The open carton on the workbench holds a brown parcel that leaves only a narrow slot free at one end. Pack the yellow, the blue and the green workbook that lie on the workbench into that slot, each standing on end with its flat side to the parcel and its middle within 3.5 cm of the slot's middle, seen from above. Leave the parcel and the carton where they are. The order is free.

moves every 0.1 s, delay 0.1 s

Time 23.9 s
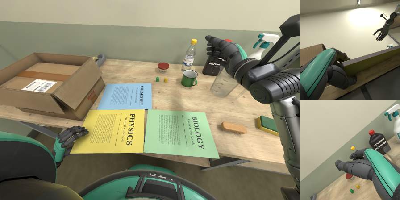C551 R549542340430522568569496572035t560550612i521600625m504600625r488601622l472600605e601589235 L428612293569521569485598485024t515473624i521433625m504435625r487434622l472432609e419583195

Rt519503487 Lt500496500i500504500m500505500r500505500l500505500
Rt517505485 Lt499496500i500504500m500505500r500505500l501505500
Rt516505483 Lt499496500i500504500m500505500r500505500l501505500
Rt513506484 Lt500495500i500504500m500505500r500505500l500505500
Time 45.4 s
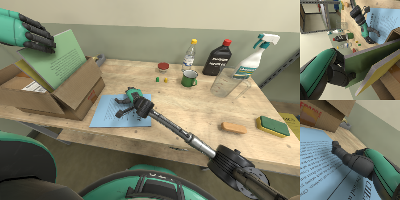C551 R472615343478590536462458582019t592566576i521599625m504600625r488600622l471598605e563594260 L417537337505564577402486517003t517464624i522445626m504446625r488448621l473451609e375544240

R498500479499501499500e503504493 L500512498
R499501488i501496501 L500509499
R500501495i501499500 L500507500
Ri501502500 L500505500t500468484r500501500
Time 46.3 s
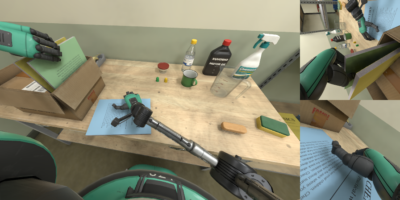C551 R471615335479591536463459583020t592566576i522601625m504600625r488600622l471598605e564597256 L417543337505564577402486517003t516464624i522445626m504447624r488448621l473451609e375547237

R500500490500497500500 Lt501500500i500501500m500501500r500501500
R501501482500494501500i500498500 L498499499t500501500i500499500m500499500r500499500l500499500
R501501475501493501500m500498500 L496495498t500501500i500498500m500498500r500497500l500498500
R501501473501492501500i502498500m500497499 L493490496t500500499i500498500m500497500r500496500l500497500
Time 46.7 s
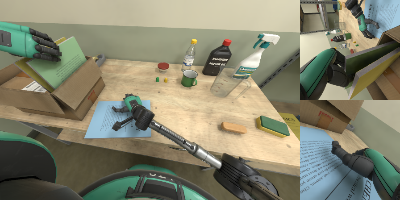C551 R471615330476591535459458581021t592566576i520602625m504601626r488600622l471598605e566597254 L416543337505564577402486517007t516467625i522444627m504446625r488448621l473451609e375547237

R501501473501492500500i502495501 L490485493t500501500i500498500m500497500r500496500l500496500
R501501478501493500500i502494502m499497499 L490480489t499505500i500492499m500494501r500492500l500491500
R500501483501495501500i501493502 L491475485t499504500i499494499l500489500
R500499491500497500500i500494502m499500500 L493473480500501498500t499502500i499496499m500496500
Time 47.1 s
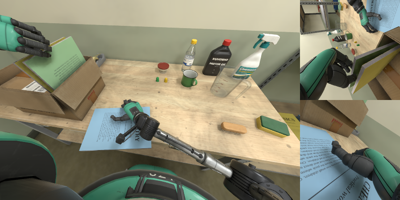C551 R471616320472590534451456575018t592566576i522599625m504598624r488600622l471598605e573598250 L412536334505564577402486517015t516470624i522439626m504441625r488440621l473443609e375547237

R501496497i499494501m500502501 L494475474499501495500t499498500i499500500l500494500
R502491503i498496501 L493480469498501491500
R503484506i497499500 L492486466498502487500e504512485
R511480507501500501500i498504499e511492509 L491493466497503484500
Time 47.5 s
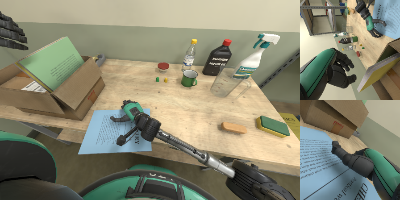C551 R472613319472590534450456575016t592566576i521595627m503600625r488600622l471598605e574598250 L410526322512564576402495519016t515469624i521437626m504438625r488438621l473436609e376549236

R522483506i500505499 L491498467496503482500
R532488505502501501500i501503499 L492503470496503482500
R538491504502501502500 L492509473496503482500
R540491503502501502500i501501500 L492515477495503482500
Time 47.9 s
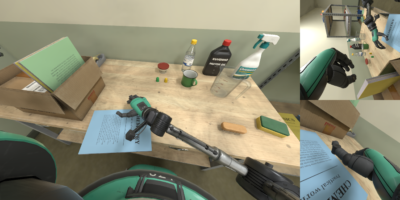C551 R482607322471589536451454574019t592566576i520599626m504600625r488600622l471598605e582595251 L407526309531562572405521523016t515469624i521437626m504438625r488438621l473435609e379557228

R540491503502501502500i501501500 L493521481495502482500
R539492503503502501500 L495528485495501482500
R540492503503502501500 L496533488495501482500
R540492502502501501500e534479486 L497538490494500483500
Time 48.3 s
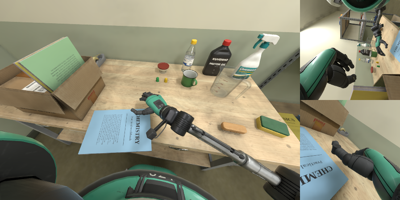C551 R498603323469586540454450573019t592566576i521600626m504600625r488600622l471598605e596590245 L405536301548556567414546523016t515469624i521437626m504438625r488438621l473435609e386567219

R540492503502501502500e533476486 L499542491494499483500
R540491504502502502500 L502545492494499483500
R540491503502501501500 L503547492493498483500
R540492503502501501500 L505548491493497484500
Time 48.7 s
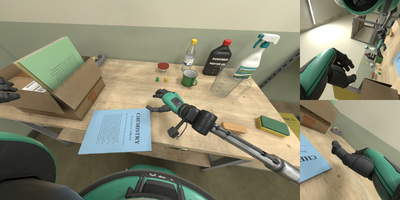C551 R515599324468584543456446572019t592566576i521600626m504600625r488600622l471598605e609581238 L405553297561548563429568517016t515469624i521437626m504438625r488438621l473435609e396577211

R539492503503501502500 L507548491493496484500
R536492502 L509547490494496484500
R530494502502501501500 L510547490494495484500
R520496502 L511547490493494485500
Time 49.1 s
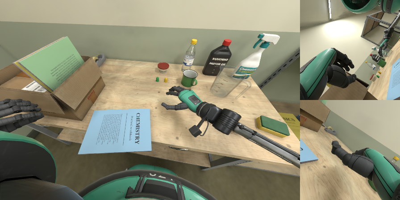C551 R531596325467582546458443571019t592566576i521600626m504600625r488600622l471598605e619569230 L408573293568538563447585506016t515469624i521437626m504438625r488438621l473435609e408584204

R509499501500501500500 L512547491493494485500e526505486
L512547492494494485500e515495484
L512547493494493486500e504488484
L511545495494493487500e501491489
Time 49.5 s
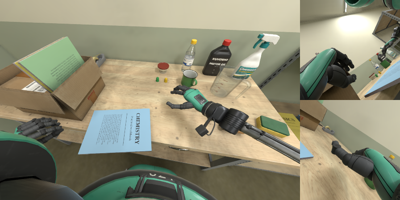C551 R534596325467582547459443571019t592566576i521600626m504600625r488600622l471598605e622565227 L413593290570528566468594494016t515469624i521437626m504438625r488438621l473435609e419586197

L510540496495494489500e500496495
L508532498497495492500e500500499
L506523499497496494500e500500500
L504515499498498496500e499500500
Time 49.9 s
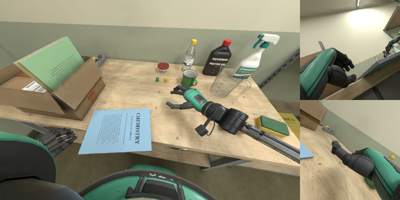C551 R534596325467582547459443571019t592566576i521600626m504600625r488600622l471598605e622565227 L417608289567521571483598487016t515469624i521437626m504438625r488438621l473435609e419583194

Le498499500
hold
hold
hold
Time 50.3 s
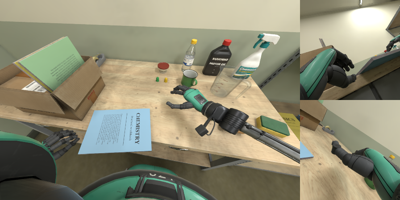C551 R534596325467582547459443571019t592566576i521600626m504600625r488600622l471598605e622565227 L418611288567520571486598485016t515469624i521437626m504438625r488438621l473435609e419583195

Lt500502500i500498500m500497501r500497500l500498500
Lt500508500i500493500m500492501r500492500l500492500
Lt500512500i500489499m500488500r500489500l500488500
Lr500491500
Li500495500
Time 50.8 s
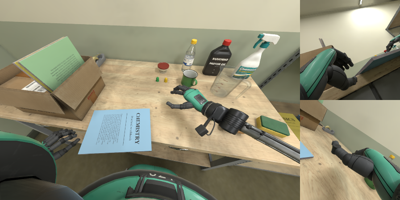C551 R534596325467582547459443571019t592566576i521600626m504600625r488600622l471598605e622565227 L418611288567521571486598485034t515477625i521429625m504428625r488428621l473426609e419583195

hold
L502500501
L509501502
L517501502e501496495
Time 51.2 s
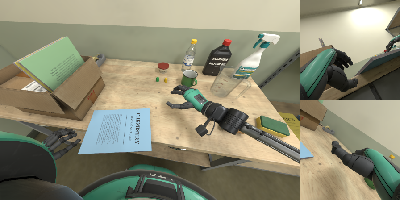C551 R534596325467582547459443571019t592566576i521600626m504600625r488600622l471598605e622565227 L418611289567521571486598485040t515481624i521426626m504425625r488425621l473423609e419583195

L524501503e499493493
L528502504e497492494
L527502504e497493495
L524501504e500496496
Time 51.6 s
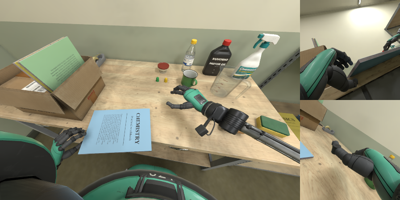C551 R534596325467582547459443571019t592566576i521600626m504600625r488600622l471598605e621566227 L429612290567520571486598485040t515481624i521426626m504425625r488425621l473423609e419582193

L518501503
L513500502
L506500501
L502500501
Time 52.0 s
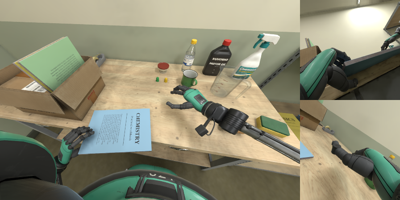C551 R534596325467582547459443571019t592566576i521600626m504600625r488600622l471598605e621565227 L436612291567521571486598485040t515481624i521426626m504425625r488425621l473423609e420581191

hold
hold
Lt500497500i500503500m500502500r500502500l500504500
Lt500494500i500506500m500505500r500504500l500506500
Lr500504500l500506500
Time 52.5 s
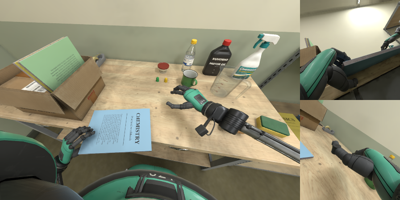C551 R534596325467582547459443571019t592566576i521600626m504600625r488600622l471598605e622565227 L436612292567521571486598485037t515479624i521428626m504427625r488426621l473425609e420581191

Lt500495500i500506500m500505500r500504500l500506500
Lt500496500i500506500m500505500r500504500l500505500
Lt500496500i500506500m500505500r500504500l500505500
Lt500496500i500506500m500505500r500504500l500504500
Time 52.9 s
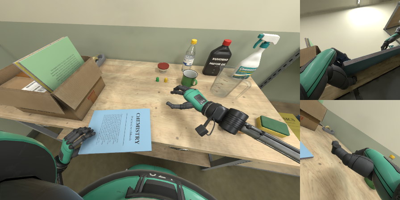C551 R534596325467582547459443571019t592566576i521600626m504600625r488600622l471598605e622565227 L436612292567520571486598485024t515473624i521435626m504433625r488432621l473433609e420581192

Lt500496500i500506500m500505500r500504500l500504500
Lt500496500i500506500m500505500r500504500l500504500
Lt500495500i500506500m500505500r500504500l500504500
Lt500495500i500502499m500505500r500504500l500504500
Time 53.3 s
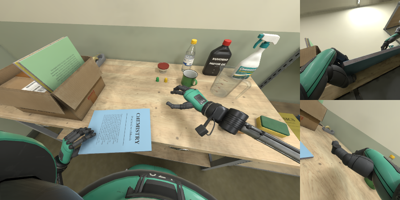C551 R534596325467582547459443571019t592566576i521600626m504600625r488600622l471598605e622565227 L436612292567520571486598485013t515468624i521442626m504439625r488437621l472438609e420581192

Lt500495500m500505500r500504500l500504500
Lt500495500m500505500r500504500l500504500
Lt500494498i499505499m501502499r500506500l500506500
Lt502482493i499512496m501505497r500508500
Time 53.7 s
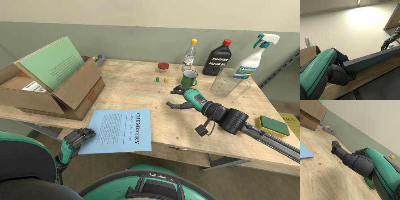C551 R534596325467582547459443571019t592566576i521600626m504600625r488600622l471598605e622565227 L436612292567520571486598485007t515464625i521442625m503443626r488442621l472443609e420581192

Lt504470486i499518493m501509495
Lt504467483i499519491m500510494r501505498
Lt504467483i498519491m500510495r501507497l500501500
L500499500i496519492
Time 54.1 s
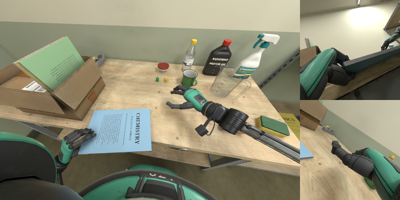C551 R534596325467582547459443571019t592566576i521600626m504600625r488600622l471598605e622565227 L436612292567520571486598485004t516463624i526445625m504444625r487445622l472447609e420581191

L500495500500500502500m501509496r501505498
L500488501501501505500t503466483r501505498
L499477503502502509500
L498470505502503512500
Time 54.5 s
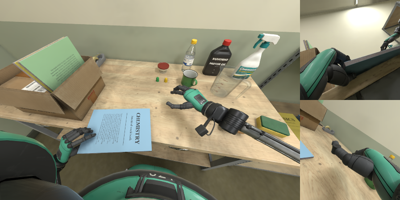C551 R534596325467582547459443571019t592566576i521600626m504600625r488600622l471598605e622565227 L436608292567522571482597487004t517464625i527446625m504445624r488446622l472447609e419580191

L497464506502503513500
L497460507503504514500i492519491m501507497e492486493
L497459507504504515500e500495496
L498460507504504516500e504502499
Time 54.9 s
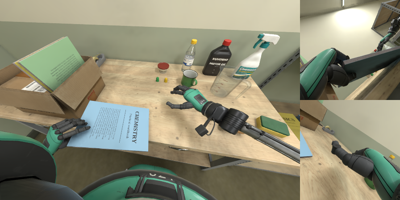C551 R534596325467582547459443571019t592566576i521600626m504600625r488600622l471598605e622565227 L435594295565533569462592491004t517464624i525446625m504445625r488446622l472447609e414573188

L499461506504504516500e504507504
L499462506504504515500e501509507
L499463506504505515500e495509510
L499464506504505515500
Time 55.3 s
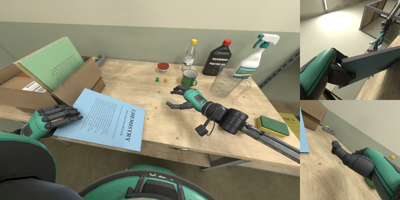C551 R534596325467582547459443571019t592566576i521600626m504600625r488600622l471598605e621565227 L434578297560544567441581499003t516464624i523445626m505445625r488446622l472447609e415575189

L499466505504505515500e481498512
L500468505504505515500e482503517
L501469505505505514500e481503519
L502471504505505514500r501506497e477496517
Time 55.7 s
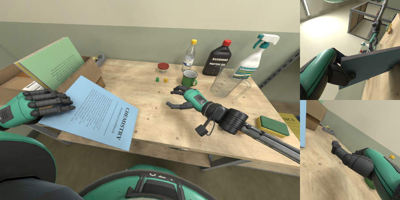C551 R534596325467582547459443571019t592566576i521600626m504600625r488600622l471598605e622565227 L434565299554554565424565509003t516463624i523445626m505445625r488446622l472447609e408576195

L503474503504505515500e475490517
L503476503504505515500
L503478503504505515500
L503480503504506515500
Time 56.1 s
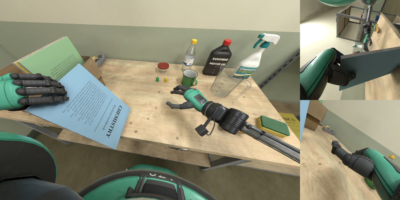C551 R534596325467582547459443571019t592566576i521600626m504600625r488600622l471598605e622565227 L435555301546561565413546518003t516463624i523445626m505445625r488446622l472447609e398572203

L504482503504506514500
L504482504504505513500
L501478507503505512500
L496471512502504509500
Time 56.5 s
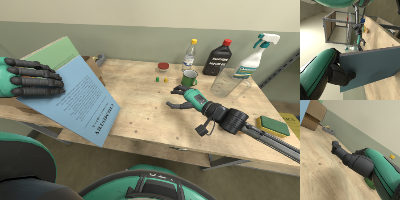C551 R534596325467582547459443571019t592566576i521600626m504600625r488600622l471598605e622565227 L436548302538567565407526528003t516463624i523445626m505445625r488445622l472447609e388566211

L491464518502502505500
L488459523502501503500
L487456525502501503500
L488455525502501504500t503468484i496522489
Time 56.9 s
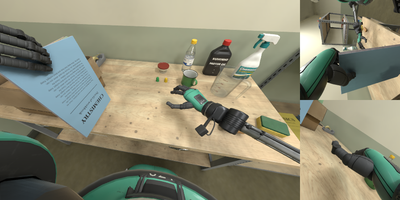C551 R534596325467582547459443571019t592566576i521600626m504600625r488600622l471598605e622565227 L432533310534568564407517531003t517462624i523444626m505444625r488445622l472447609e379556226

L488455525502501504500
L487456525501501504500
L487457524501501504500
L488457524502501504500
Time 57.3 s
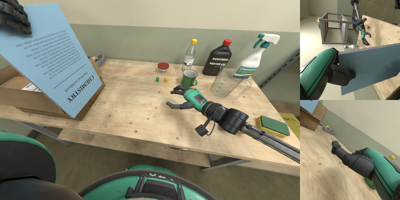C551 R534596325467582547459443571019t592566576i521600626m504600625r488600622l471598605e622565227 L426514321531570564406511534003t517462624i522444626m505445625r488446621l472447609e374542243

L488457523502501504500
L488458522502501505500
L488462520502501505500
L489468517502501504500
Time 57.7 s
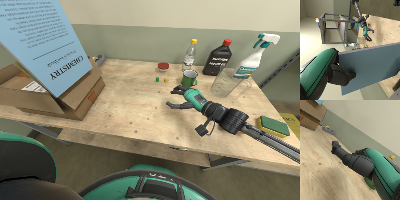C551 R534596325467582547459443571019t592566576i521600626m504600625r488600622l471598605e622565227 L421497331528571565407505536003t517462624i522444626m505445625r488446621l472447609e376526257

L492477512502501503500
L495485507
L497493503
hold
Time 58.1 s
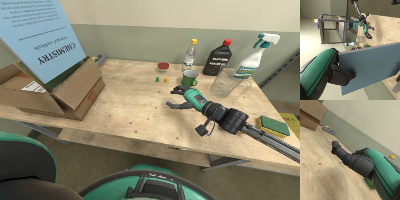C551 R534596325467582547459443571019t592566576i521600626m504600625r488600622l471598605e622565227 L418489336527571565407501537003t517462624i522444626m505445625r488447621l472447609e380517265

Lt501469484
hold
hold
L496501499502499500500
L492504500503499500500
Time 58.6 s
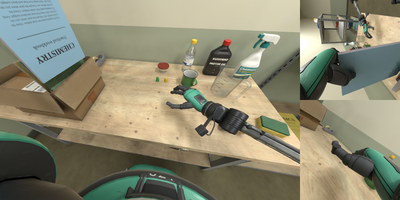C551 R534596325467582547459443571019t592566576i521600626m504600625r488600622l471598605e622565227 L418489336527571566407501537003t517462624i522443626m505445625r488446621l472447609e380516265

L489508500504500499500
L488512500504500499500
L491518499503500499500
L496523499502500499500
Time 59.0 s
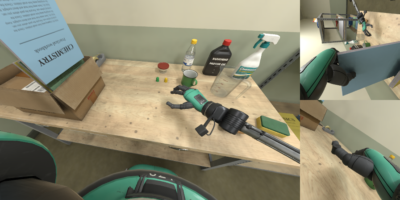C551 R534596325467582547459443571019t592566576i521600626m504600625r488600622l471598605e622565227 L414492336527567569407500536003t517462624i522443626m505445625r488447621l472447609e378520262

L500528499
L502530499
L503531498
L503531498501499500500t500470485
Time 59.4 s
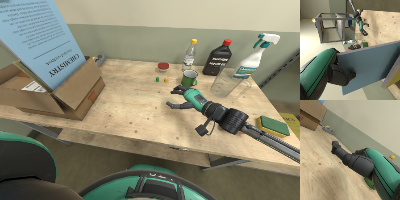C551 R534596325467582547459443571019t592566576i521600626m504600625r488600622l471598605e622565227 L413504337527566570407500536003t517462624i522443626m505445625r488447621l472447609e376528257

L503529498501498502500e496515483
L505527498502495504500e496512482
L507525497503492507500
L507526497503490509500
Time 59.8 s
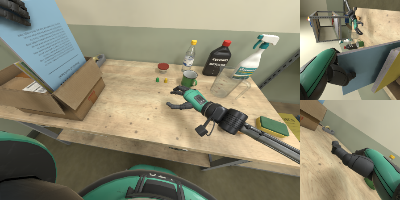C551 R534596326467582547459443571019t592566576i521600626m504600625r488600622l471598605e622566227 L415517336523566572406497533003t517462624i522444626m505445625r488447621l472447609e375535250

L508522497504489510500
L507523498504489510500
L506523498504491509500e501514487
L505523498503493506500e502514490
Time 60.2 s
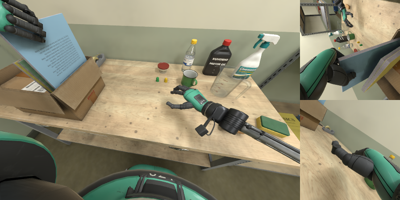C551 R534596325467582547459443571019t592566576i521600626m504600625r488600622l471598605e622565227 L417528336502564577403482517003t517463624i522444626m505446625r488448620l472447609e374540243

L503522498502496504500e502512490
L501522499e502509490
L500520499t500468484m500506497r500502499e502507490
L500518499
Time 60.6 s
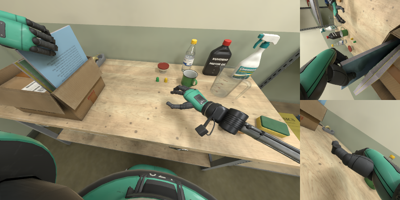C551 R534596325467582547459443571019t592566576i521600626m504600625r488600622l471598605e621565227 L418538336493561579403476510003t517463624i522444626m505446624r489449620l472447609e375546238

L499516499
L499513500
L499510500
L500507500
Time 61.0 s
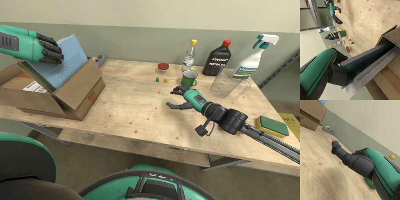C551 R534596326467582547459443571019t592566576i521600626m504600625r488600622l471598605e621566227 L418545336494562578404476511003t517463624i522444626m504446624r488449620l472447609e375548235

hold
hold
hold
hold
L499501500t499483494i499511496m500503499r500501500
